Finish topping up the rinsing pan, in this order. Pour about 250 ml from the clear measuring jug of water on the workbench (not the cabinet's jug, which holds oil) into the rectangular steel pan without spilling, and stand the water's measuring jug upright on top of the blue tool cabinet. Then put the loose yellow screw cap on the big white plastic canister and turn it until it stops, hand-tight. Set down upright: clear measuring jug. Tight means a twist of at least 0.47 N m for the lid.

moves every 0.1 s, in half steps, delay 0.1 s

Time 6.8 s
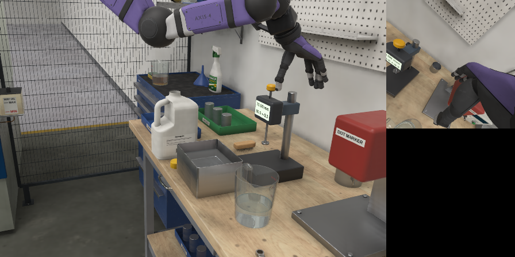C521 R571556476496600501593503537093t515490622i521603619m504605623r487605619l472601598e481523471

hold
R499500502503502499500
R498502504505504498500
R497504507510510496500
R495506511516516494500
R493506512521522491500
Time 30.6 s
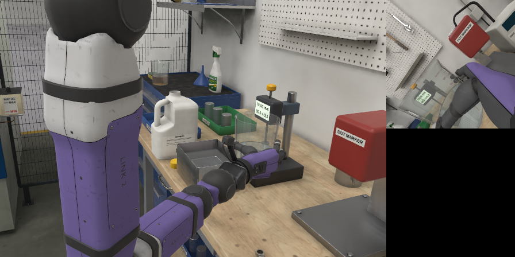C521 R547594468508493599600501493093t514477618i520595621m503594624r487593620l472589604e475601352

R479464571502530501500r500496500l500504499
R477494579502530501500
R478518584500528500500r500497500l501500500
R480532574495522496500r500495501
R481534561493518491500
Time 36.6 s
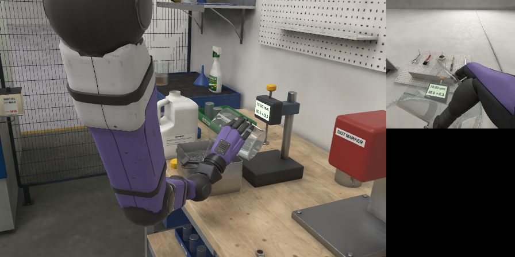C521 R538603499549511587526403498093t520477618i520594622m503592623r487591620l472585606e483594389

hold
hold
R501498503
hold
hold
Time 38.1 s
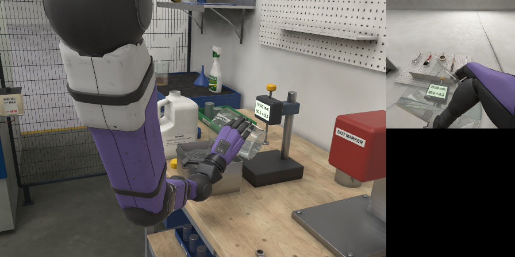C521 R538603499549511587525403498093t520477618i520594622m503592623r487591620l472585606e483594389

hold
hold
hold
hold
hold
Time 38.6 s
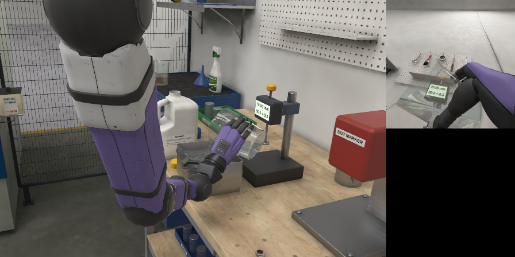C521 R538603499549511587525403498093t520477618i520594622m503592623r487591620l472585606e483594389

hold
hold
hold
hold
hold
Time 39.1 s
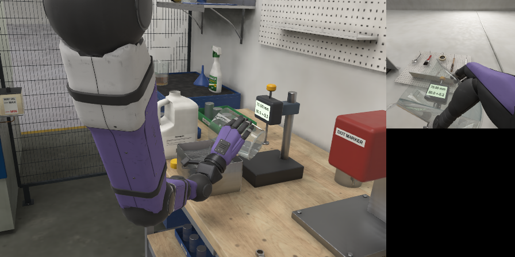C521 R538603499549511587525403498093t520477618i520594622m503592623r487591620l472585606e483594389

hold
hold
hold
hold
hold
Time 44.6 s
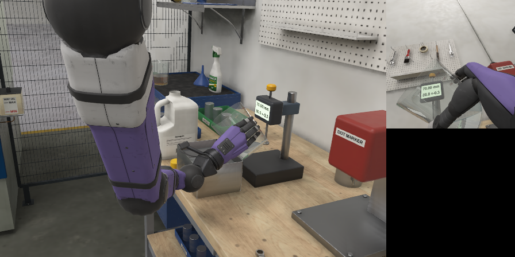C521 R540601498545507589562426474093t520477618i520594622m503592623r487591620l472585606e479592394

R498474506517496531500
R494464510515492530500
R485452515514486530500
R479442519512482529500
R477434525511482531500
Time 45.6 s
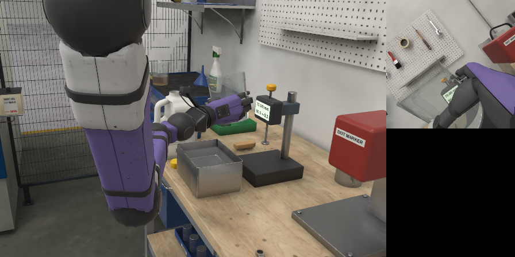C521 R531575507517503598596478484093t520477618i520594622m503592623r487591620l472585606e477594389

R481442525511482526500
R483450521510484524500
R486464513506488518500
R493478506504494510500
R497490501502498505500
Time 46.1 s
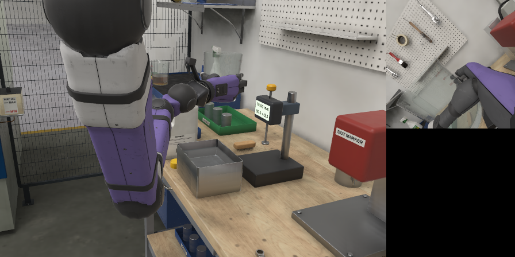C521 R526562513503498600600500497093t520477618i520594622m503592623r487591620l472585606e478592393

R499496502
hold
hold
hold
B502501499
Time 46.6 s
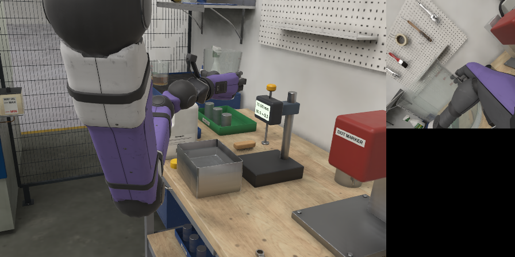C521 R526561513503497600600501497093t520477618i520595622m503592623r487591620l472585606e478592393

B504504498
B507506498
B510508497
B513511495
B516513494
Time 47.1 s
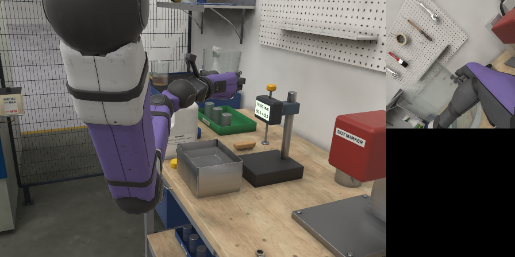C521 R526561516503497600600501497093t520477618i520595622m503592623r487591620l472585606e476592398

B519515493
B522518492
B525521491
B527523491
B529525490
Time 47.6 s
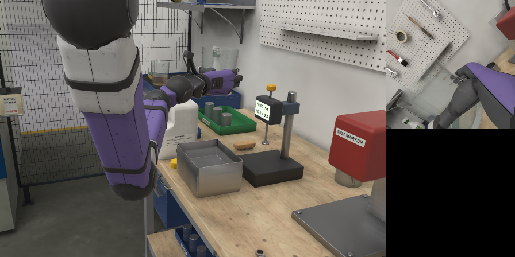C521 R524561528506497600600501494093t520477618i520595622m503592623r487591620l472585606e472592412

B532528488
Rt498550504r500495500l499498501 B534530487
B536532487
B538535486
B540538485
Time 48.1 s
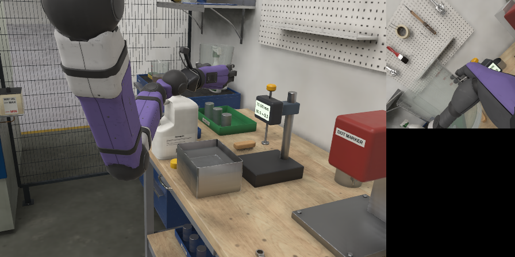C521 R522561547511497599599501489093t521477618i520594622m503592623r487591620l472585606e464592435

Rr501494500l501497501 B542540484
B543542484
B544544483
B545546482
B546549482
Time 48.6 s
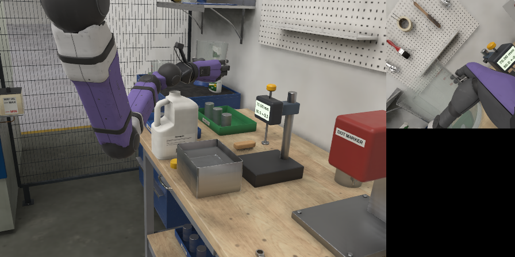C521 R519561573517497599599501483093t521477618i520594622m503592623r487590619l472584606e454592464

B547551482
B548553481
B548555480
B547557480
Rt496550504r501494500 B547558480
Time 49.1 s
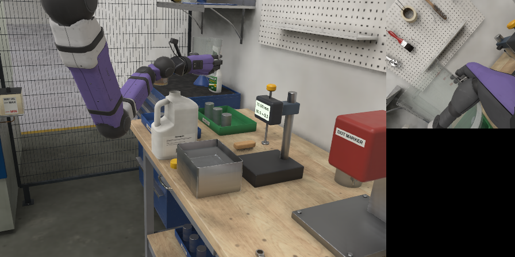C521 R515561602524497597597501476093t521477618i520594622m503592623r487590619l472584606e442592499

B548559480
B547560479
B546562479
B546563479
B545564479
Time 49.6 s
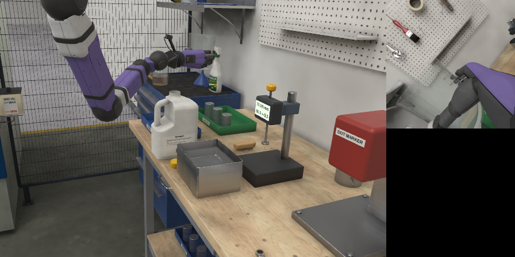C521 R511561633531497595595501469093t521477618i520594622m503592623r487590619l472584606e429592536

B543564479
B542564480
B541565480
B540565480
B538564480
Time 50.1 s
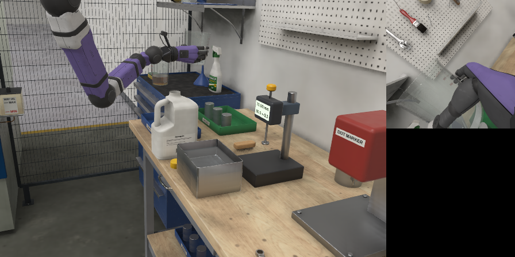C521 R505561664538497592592501462093t521477618i520594622m503592623r487590619l472584606e416592572

B536563480
B535563480
B533562481
B531561482
B530559482
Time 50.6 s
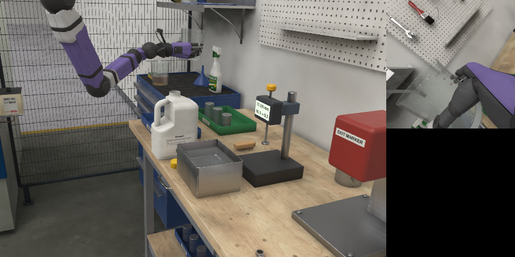C521 R499561691545497589589501455093t521477618i520594622m503592623r487590619l472584606e404592606

Rt495549504i501469501r500493500 B528558482
B526556483
B524554484
B522551485
B521549485
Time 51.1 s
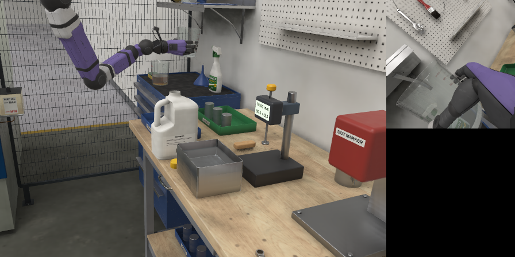C521 R494561714550497586586501450093t521477618i520594622m503592623r487590619l472584606e394592635

B519547486
B517544487
B516541488
B514538488
B513536489
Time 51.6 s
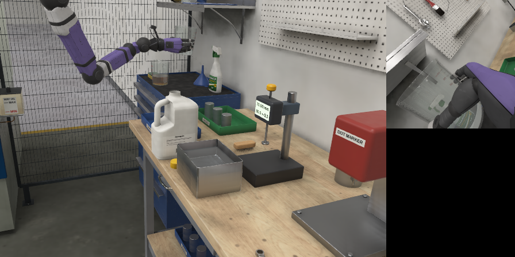C521 R490561732555497584584501445093t521477618i520594622m503592623r487590619l472584606e386592657

B511532491
B510529492
B509525492
B507522493
B505519495
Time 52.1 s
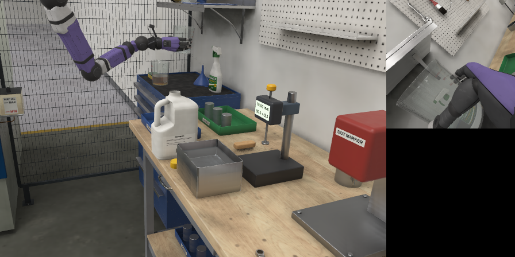C521 R487561743557497582582501443093t520477618i520594622m503592623r487590619l472584606e381592670

B505515496
B504511497
B502508497
hold
hold
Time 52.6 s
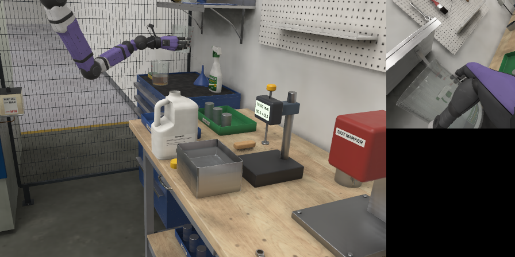C521 R486561747559497581581501441093t520477618i520594622m503592623r487590619l472584606e379592675

hold
hold
hold
R500510500
R501526503
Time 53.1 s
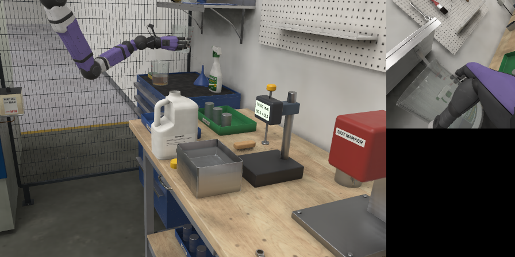C521 R486562747559497581581501441093t521477618i520594622m503592623r487590619l472584606e379592675

R501550503503500499500
R500568504
R498584504503500499500
R500590504
R498594504503500499500
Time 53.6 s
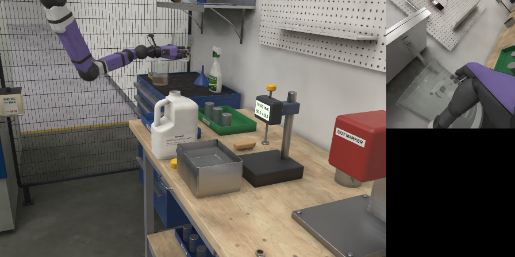C521 R486578748559496581581501441093t520477618i520594622m503592623r487590619l472584606e376594672

R499592502
R499590502503500499500
R499588502
R498578504
R498566504
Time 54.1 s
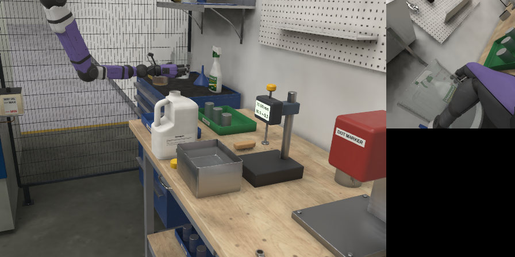C521 R486603749558494581581501441093t520477618i520594622m503592623r487590619l472584606e377594673

R499554502
R499544502
R499530502
R501518503
hold
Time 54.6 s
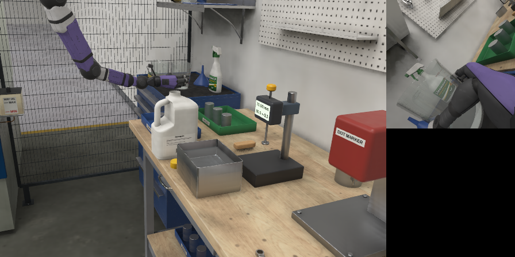C521 R485615749559494581581501441093t520477618i520594622m503592623r487590619l472584606e379592676

hold
R500498500
hold
R500500500t495548504r501492501l499498500
R500502500
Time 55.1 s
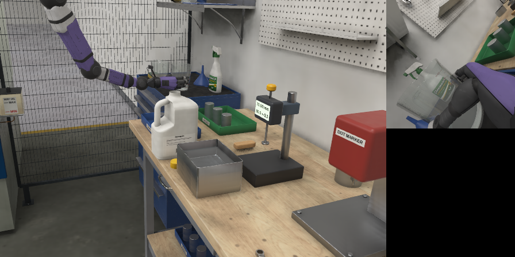C521 R485615749559494581581501441093t520477618i520594622m503592623r487590619l472584606e379592676

R500504500
R500506500r501494500
R502508501
R502510501
R502510501501500498500
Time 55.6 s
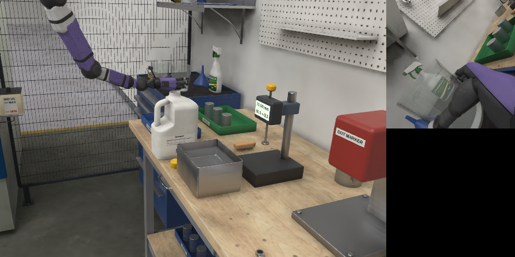C521 R485617749559494581581501441093t520477618i520594622m503592623r488591620l472584606e380591677

R500510500
R500510500
R500510500
R502510501
R502510501
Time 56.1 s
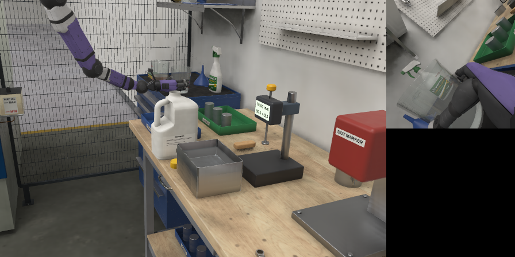C521 R485620749558493581581501441093t520477618i520594622m503592623r488591620l472585606e381590679

R500510500
R500510500
R500498500
R500498500
Rt497548504i499469501l500498500
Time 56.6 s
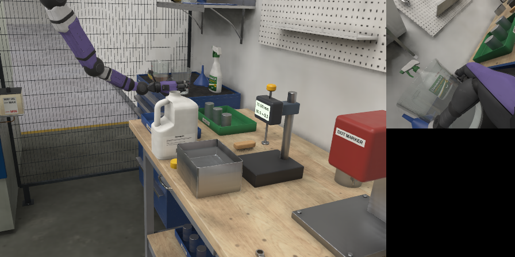C521 R485621749558493581581500441093t520477618i521594622m503592623r488591620l472585606e382590679

hold
hold
hold
Rt499545505i500472501m501482498
Rt499519505i500488502m501491500r500497500l500499500
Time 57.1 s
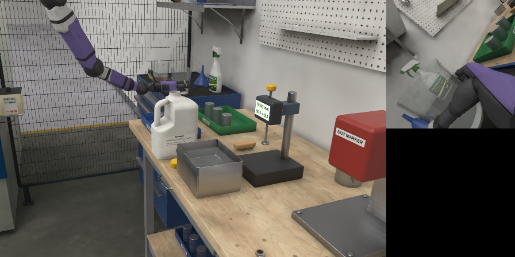C521 R486621749558493581581500441093t520477618i520594622m503592623r488591620l472585606e382590679

Rt500499500i500501500m500501500r500501500l500501500
Rt499498499i500501500m500501500r500502500l500502499
Rt499497498i500502500m500502500r500503500l500503499
Rt498497497i500503499m500503500r500504500l500503499
Rt499496495i500512495m500516497r500511500l500508497
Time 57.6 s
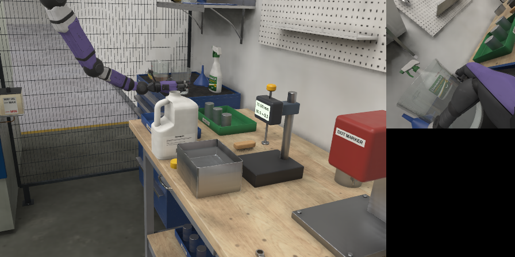C521 R485621749558493581581500441093t520474617i520597621m503595623r488593619l473587605e382590679

Rt498493492i501520489m500520493r500521494l499524486
Rt494489483i501526483m501529484r500527487l497530478
Ri501520484m501524482r500525484l496527476
Ri500513489
Rt502494491i500506494r500508493
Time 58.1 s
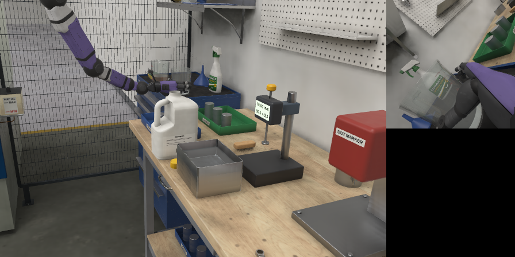C521 R486621749558493581581501441093t510466606i521626603m504628607r488625606l469621581e382590679

Rt505493490i500503497m500502498r500505495l499502497
Rt506492490
Rt507492490
Rt507494494
Rt505497498
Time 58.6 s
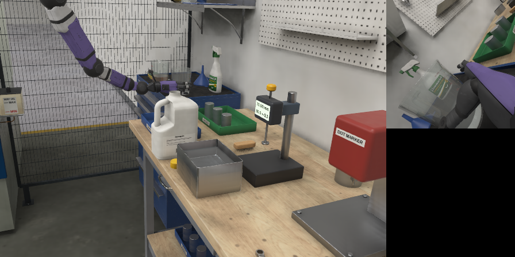C521 R486621749558493581581501441093t511464605i521630599m504632603r487632600l468624576e382590679

Rt503499499
hold
R497500497
R494498493t501499500
R485498483
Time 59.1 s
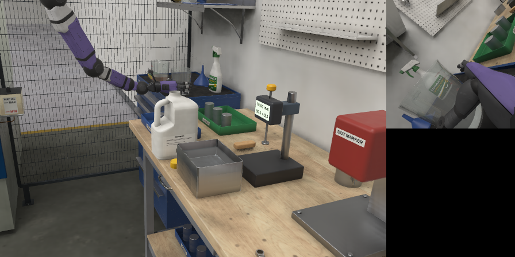C521 R485621749558493581581501441093t514464605i521630599m504632603r487632600l468624576e381590678

R480496474
R474496463
R470492457
R467490456
R464488457
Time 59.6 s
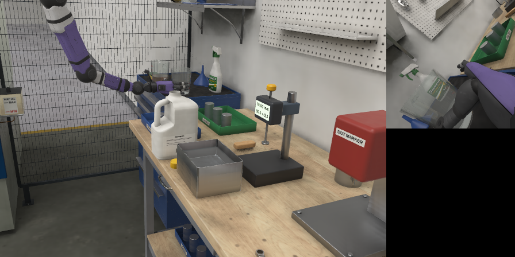C521 R479620740558494581581501441093t515463605i521630599m504632603r487632600l468624576e371597666

R464480457
R465474455
R467468456
R470466459
R476472468
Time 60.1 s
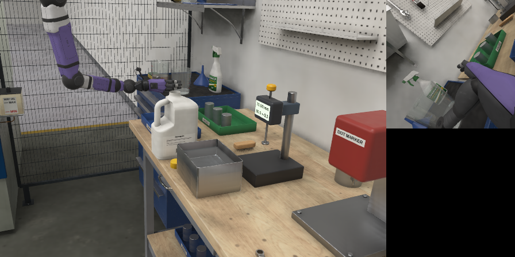C521 R470613729558494581581501441093t515463605i521630599m504632603r487632600l468624576e360601652

R485482479
R491490490
hold
R500500500
hold
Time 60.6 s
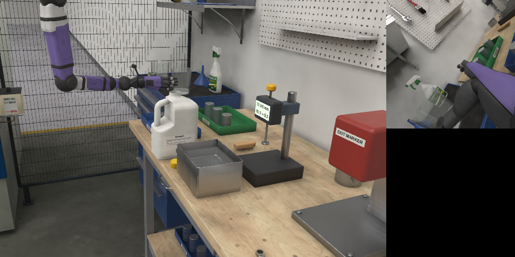C521 R466610725558493581581501441093t515463605i521630599m504632603r487632600l468624576e357601648

hold
R500496500
R500486500e498486499
R500474500e500470500
R500462500e500458500
